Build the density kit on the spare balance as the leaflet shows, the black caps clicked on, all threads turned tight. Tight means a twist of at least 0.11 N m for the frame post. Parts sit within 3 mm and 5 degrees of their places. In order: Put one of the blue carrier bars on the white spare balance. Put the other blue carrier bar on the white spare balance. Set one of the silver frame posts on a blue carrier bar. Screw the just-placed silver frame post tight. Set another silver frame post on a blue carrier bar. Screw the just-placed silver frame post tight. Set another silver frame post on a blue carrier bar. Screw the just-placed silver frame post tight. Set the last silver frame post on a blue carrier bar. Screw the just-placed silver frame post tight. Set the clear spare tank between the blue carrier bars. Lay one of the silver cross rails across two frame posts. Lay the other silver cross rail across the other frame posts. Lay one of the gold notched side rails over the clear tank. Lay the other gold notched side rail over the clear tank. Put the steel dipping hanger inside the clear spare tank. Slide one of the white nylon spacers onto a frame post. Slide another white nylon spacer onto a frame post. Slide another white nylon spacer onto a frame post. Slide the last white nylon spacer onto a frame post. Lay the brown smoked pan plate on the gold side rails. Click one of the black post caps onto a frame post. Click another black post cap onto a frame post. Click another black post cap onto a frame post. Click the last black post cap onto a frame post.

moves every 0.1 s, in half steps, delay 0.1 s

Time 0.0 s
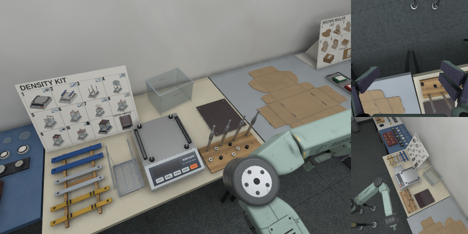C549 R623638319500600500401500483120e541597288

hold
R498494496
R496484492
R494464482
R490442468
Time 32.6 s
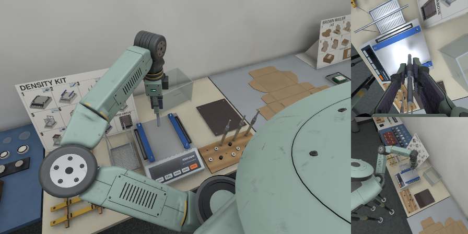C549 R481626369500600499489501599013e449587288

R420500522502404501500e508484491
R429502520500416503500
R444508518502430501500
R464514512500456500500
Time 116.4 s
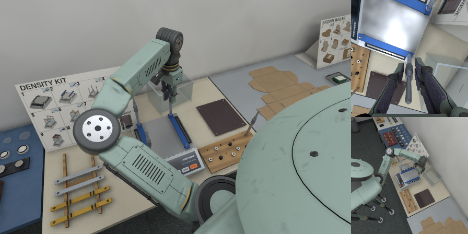C549 R496633390500600500431501572023e456587310

R501500498500598500500
R500502500501616498500
R500500500501618498500
R499500502500618500500
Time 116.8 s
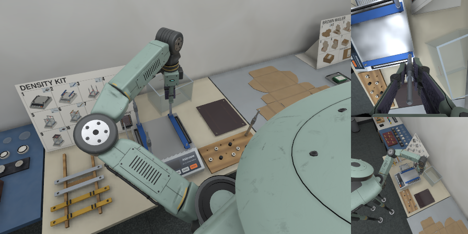C549 R496633389501600500504500600014e453595313

R499500502502618501500
R500500500503616500494e498512506
R502500501501618498500e499504502
R502500501500616500500e500500500
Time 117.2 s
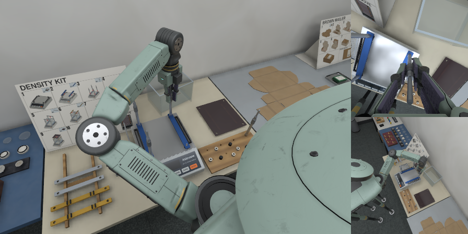C549 R496633389500600500574500568013e453599315

R500500500501616498500e500500500
R500500500501618498500e500496497
R502500501501618498500e500500500
R502500501501616498500e501498498
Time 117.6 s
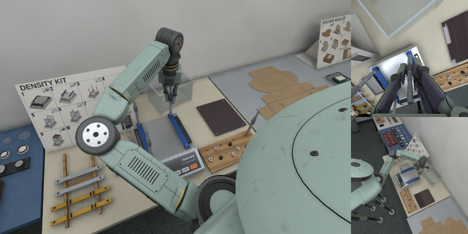C549 R496633389500600500597500475013e453599315

R500500500501616498500
R500500500501618498500e498502499
R500500500500616500500
R500500500500614500500e500496497
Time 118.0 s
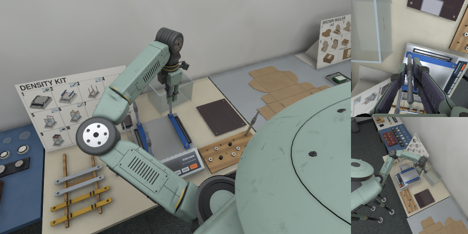C549 R496633389500600500542500409013e453600316

R500500500500616500500e500498500
R500500500501616498500e501494498
R500500500500616500500e500502500
R500500500500616500500e501496498
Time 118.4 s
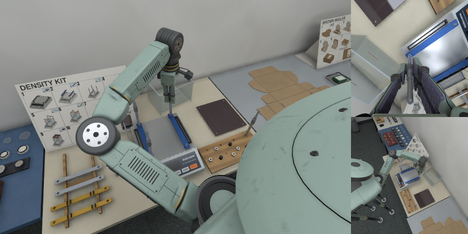C549 R496633390500600500456500410013e453599315

R500500500500616500500e498502499
R500500500501616498500e500496497
R500500500501616498500
R500500500500616500500e497522510
